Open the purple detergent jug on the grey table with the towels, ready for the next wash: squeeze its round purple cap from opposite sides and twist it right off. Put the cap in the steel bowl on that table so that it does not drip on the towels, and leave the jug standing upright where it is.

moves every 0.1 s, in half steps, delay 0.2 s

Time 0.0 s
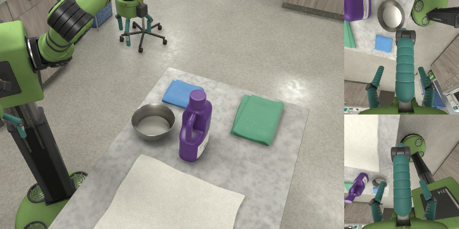C547 R391666378500600500406500466102e326633371 L465665494500600500406500466102e436611430

hold
L504502498500508500500
L510502493500520500500
L523506483500546500500
L539510472500574500500
L552516462500598500500
L558518456500612500500e471474515
L560518455500618500500
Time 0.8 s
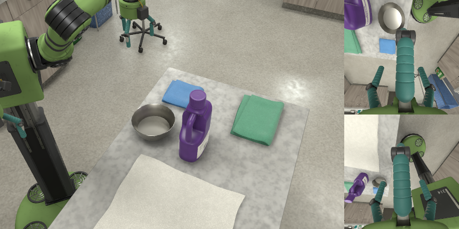C547 R391666378500600500406500466102e326633371 L467666492500600500401500484102e434610431

L558518456498618499500
L558518456498618499500
L558518456498618499500
L558520456498618499500e496476535
L561522456498618499500
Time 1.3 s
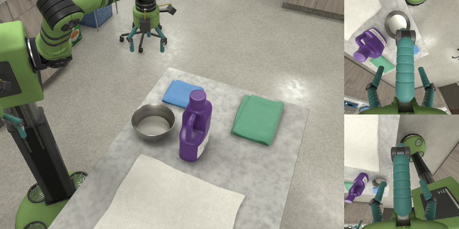C547 R391666378500600500406500466102e326633371 L479669484499600500419499558102e430605434

L560524458500618497500
L560522458500620497500
L558522456501620498500e518486546
L558522456500620500500
L560524455500618500500
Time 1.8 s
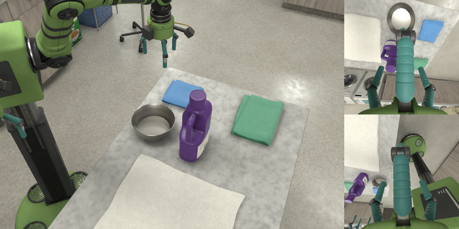C547 R391666378500600500406500466102e326633371 L490674475500600501486499599102e431602441

L561526456498618499500
L561526456498618499500
L561526456498618499500e544516528
L558528456498618499500
L557528458500618500500
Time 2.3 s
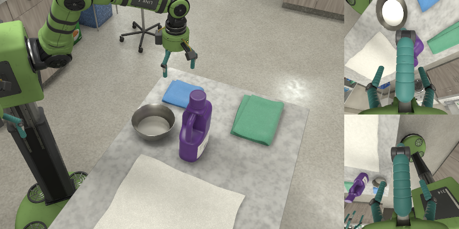C547 R391666378500600500406500466102e326633371 L502678467500600501562500578102e437601450

L556530460500618500500
L556532460500618500500
L553532463498614499500e549532518
L549530465498604499500
L539524472498584499500
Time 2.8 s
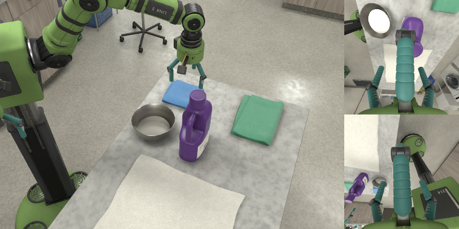C547 R391666378500600500406500466102e326633371 L513684459500600501600500510102e447606456

L529518479498562499500
L517512488500538500500
L509506494500520500500
hold
hold
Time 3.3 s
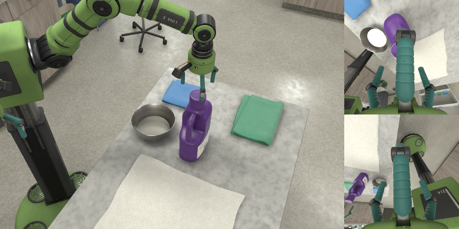C547 R391666378500600500406500466102e326633371 L521689453500600500590500455102e454611458

hold
L498502499
L494514501
L492532501
L493556502
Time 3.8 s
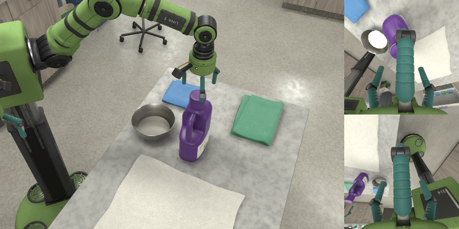C547 R391666378500600500406500466102e326633371 L521689453500600500588500452102e455611458

L494572501
L497570500
L499554502
L499532502
hold
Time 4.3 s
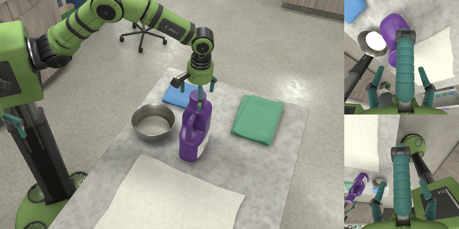C547 R391666378500600500406500466102e326633371 L520700453500600500588500452102e456613457

hold
L497500500500500500460
L500500500500500500460
L500500500500500500460
L501500498500500500460
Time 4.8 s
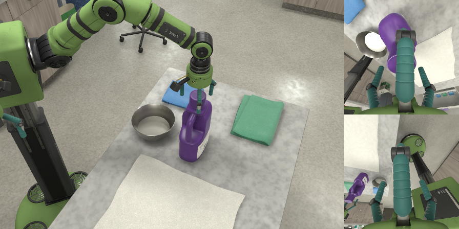C547 R391666378500600500406500466102e326633371 L520703453500600500588500452098e458615457

L500500500500500500460
L497502498500500500490
L497504498500500500490
L497512498500500500490
L501524498
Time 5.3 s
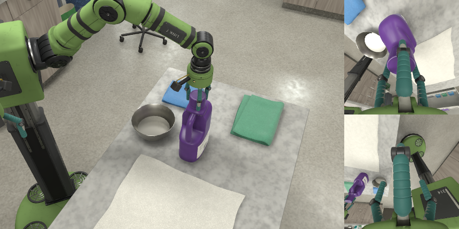C547 R391666378500600500406500466102e326633371 L520703454500600500588500452056e457615457

L503532500
L504538498
L503538500
hold
hold
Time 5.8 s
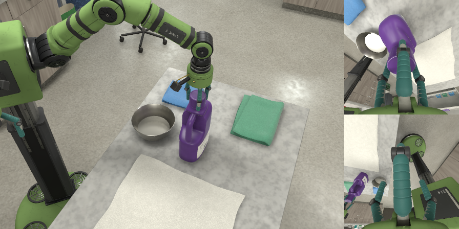C547 R390665378500600500406500466102e326633371 L520703454501600500588500452056e459616457

L504540498499492502500
L506540499499484502500
L504540501499466502500
L504540501499446502500
L504538501499424502500
L504538501499406502500
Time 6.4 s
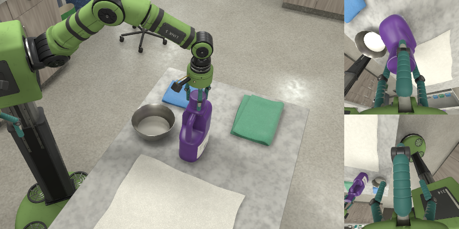C547 R390665378500600500406500466102e326633371 L521703454501600501591500458056e459616457

L504538501499388502500
L504538501500374500500
L503536500500362500500
L503536500500356500500
L503534500500352500500
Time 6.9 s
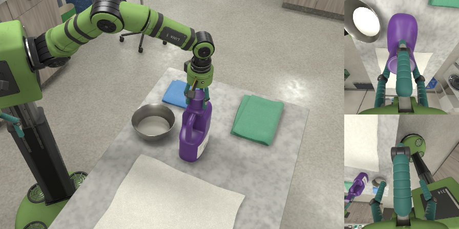C547 R390665378500600500406500466102e326633371 L521702454500600501597499523056e458618450

L501534498500352500500
L501532498500350500500
L501530498500350500500
L501530498500350500500
L501528496500350500500
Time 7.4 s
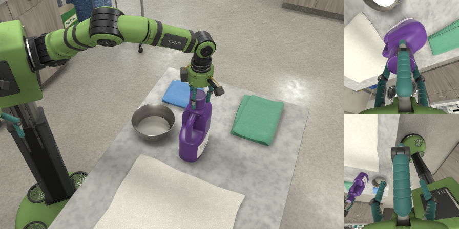C547 R390665378500600500406500466102e326633371 L521702454500600500536500593056e457623441

L501528496500350500500
L501526496500350500500e498536463
L501524496500350500500
L501524496500350500500
L501522496502350501500
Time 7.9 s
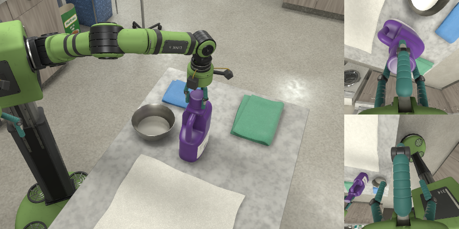C547 R390665378500600500406500466102e326633371 L521702454500600500441500581056e457629433

L501520496502350501500
L501518496502350501500e498534476
L501518496502352501500
L501516496502352501500
L501516496502352501500
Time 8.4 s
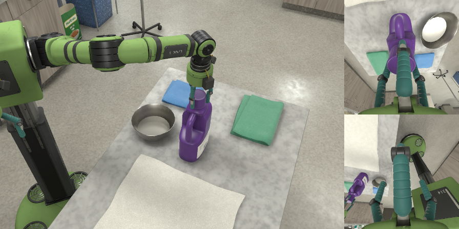C547 R391665378500600500406500466102e326633371 L520702454500600499400500495056e457635429

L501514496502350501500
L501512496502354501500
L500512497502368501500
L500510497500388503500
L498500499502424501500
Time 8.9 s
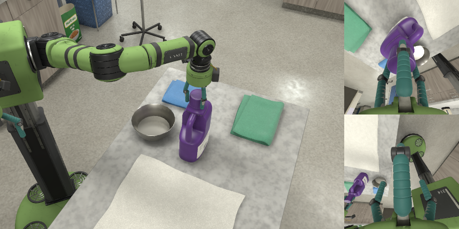C547 R391665378500600500406500466102e326633371 L520702454501600500449500414056e457640425

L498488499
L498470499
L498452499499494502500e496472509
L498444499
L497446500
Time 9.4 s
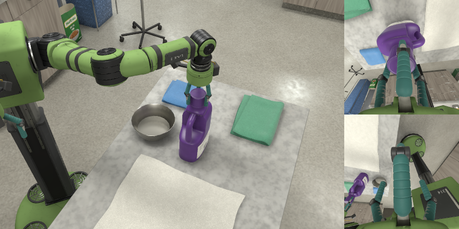C547 R392666378500600500406500466102e326633371 L520700454500600500488500401056e456643424

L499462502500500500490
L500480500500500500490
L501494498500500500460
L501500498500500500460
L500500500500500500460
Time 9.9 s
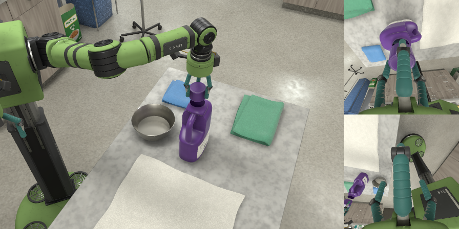C547 R391665378500600500406500466102e326633371 L520691454500600500489500401058e456638426

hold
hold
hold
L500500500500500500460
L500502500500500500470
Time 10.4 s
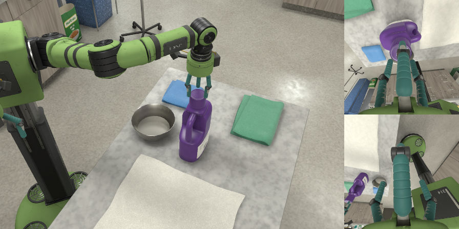C547 R391665378500600500406500466102e326633371 L520691454500600500489500401041e456638426

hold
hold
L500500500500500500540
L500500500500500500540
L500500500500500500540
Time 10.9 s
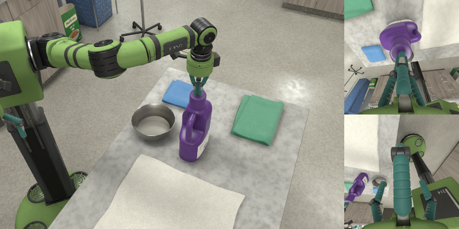C547 R391666378500600500406500466102e326633371 L520691454500600500489500401002e456638426

L500500500500500500540
L500500500500500500540
L500500500500500500528
hold
hold
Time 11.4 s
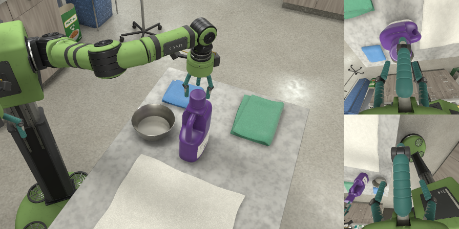C547 R391666378500600500406500466102e326633371 L520691454500600500489500401078e456638426

L500504500
L500520500
L500540500
L500552500
L500554500
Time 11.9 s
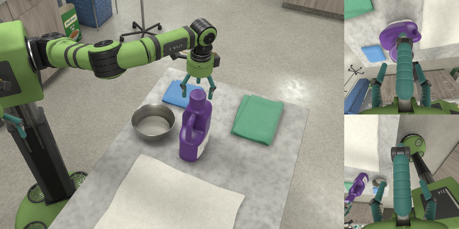C547 R391666378500600500406500466102e326633371 L520693454500600500489500401085e456638426

L502542501
L503530500
hold
hold
hold
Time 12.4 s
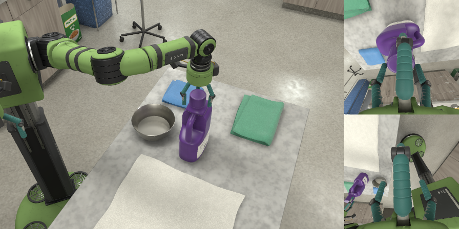C547 R391666378500600500406500466102e326633371 L520701453500600500489500401085e457642425

L500500500500500500460
L500500500500500500460
L500500500500500500460
L500500500500500500460
L498500499500500500490
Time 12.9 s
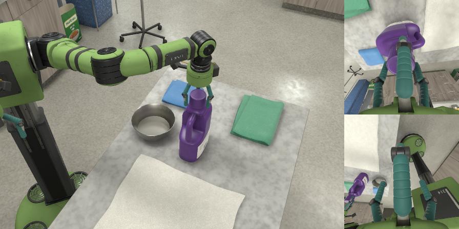C547 R391666378500600500406500466102e326633371 L520702453500600500489500401062e457643424

L498500499500500500490
L498500499500500500490
L498498499
L498496499
L498494499
L498492499
L498490499
L498486499
L498480499
L499478502
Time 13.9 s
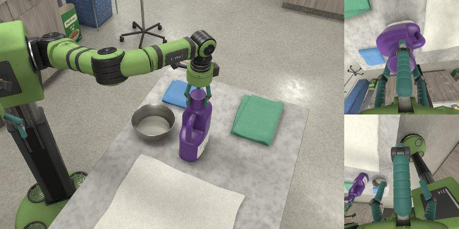C547 R392666378500600500406500466102e326633371 L520702454500600500489500401056e457642424

L500470500
L501464498
L501460498
L500462500
L497474500
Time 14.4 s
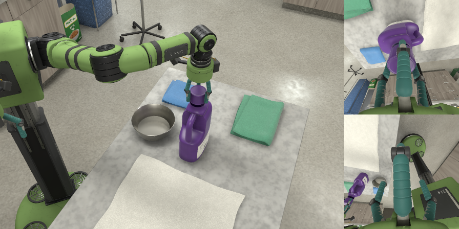C547 R391666378500600500406500466102e326633371 L520696454500600500489500401056e456640425

hold
L500496500
hold
hold
hold
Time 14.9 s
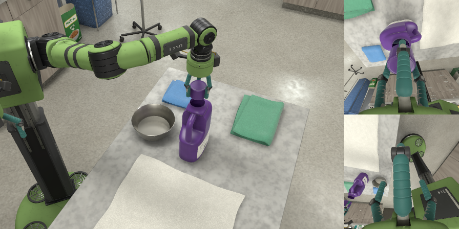C547 R391666378500600500406500466102e326633371 L520692454500600500489500401056e456638426

L487488508500502500500
L472478517500506500500
L441474535500512500500
L411480551500518500500e453462476
L392500563500522500500
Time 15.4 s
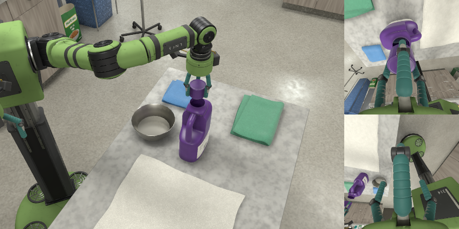C547 R391666378500600500406500466102e326633371 L519690454500600500488500401056e455637426

L385522566500524500500
L390550565502524501500
L400572562502524501500
L412594556502524501500
L424608550502524501500e505512496
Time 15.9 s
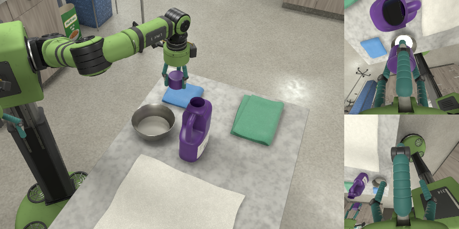C547 R391665378500600500406500466102e326633371 L500691465501600499475499403056e446631421

L434618543502524501500
L443624535502524501500
L453630529502524501500
L463632522502522501500
L474636518502522501500
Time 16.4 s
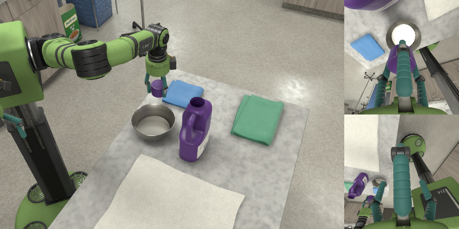C547 R391666378500600500406500466102e326633371 L485711475500600499459499409056e447634420

L482632514500522500500
L488608509500518500500
L495578504501514498500
L497542500501508498500
L498520499
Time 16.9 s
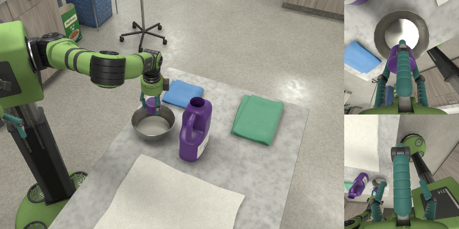C547 R391666378500600500406500466102e326633371 L480737479499600499446499416056e456645423

hold
hold
hold
L501518498
L500538497
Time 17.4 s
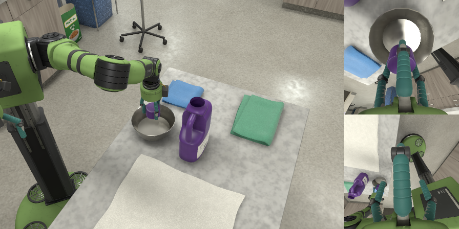C547 R391666378500600500406500466102e326633371 L479743479500600500443500418056e458648424

L501568496
L501588498
L501592498
L500584500
L501562498
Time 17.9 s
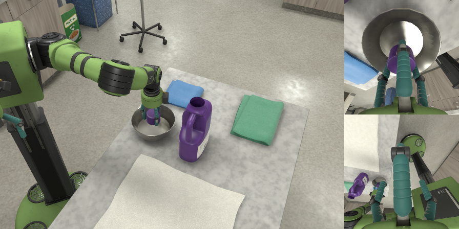C547 R391666378500600500406500466102e326633371 L479753478500600500443500418056e460653425

L500542497e510522510
hold
L498510499
hold
hold
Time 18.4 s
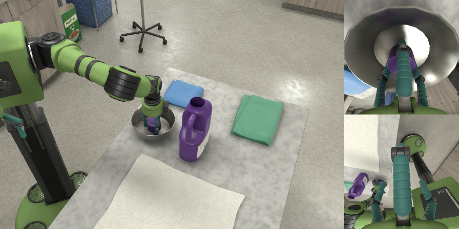C547 R391666378500600500406500466102e326633371 L480763478500600500443500418056e463660427

L498506499500500500520
hold
hold
hold
L500496500
L498482499
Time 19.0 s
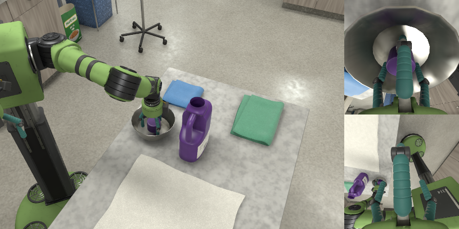C547 R391666378500600500406500466102e326633371 L479764478500600500443500418076e463661428

L500462497
L500432497
L501406498
L500382500
L500372500
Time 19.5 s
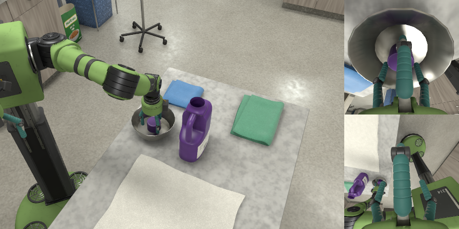C547 R391666378500600500406500466102e326633371 L479759478500600500443500418076e462657426

L498376499
L500390500
L500426500
L500460500
L500486500
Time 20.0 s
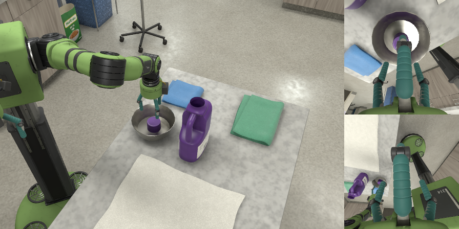C547 R391666378500600500406500466102e326633371 L479736477500600500443500418076e455643423

hold
hold
hold
hold
hold
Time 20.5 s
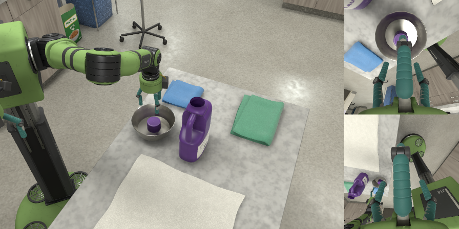C547 R391666378500600500406500466102e326633371 L479731477500600500443500418076e453640422

hold
hold
hold
hold
hold
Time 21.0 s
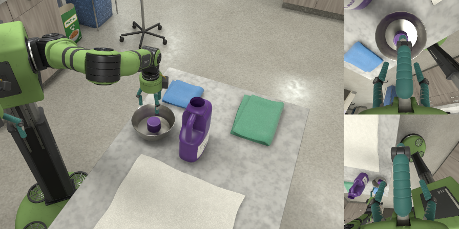C547 R391666378500600500406500466102e326633371 L479731477500600500443500418076e453640422

done
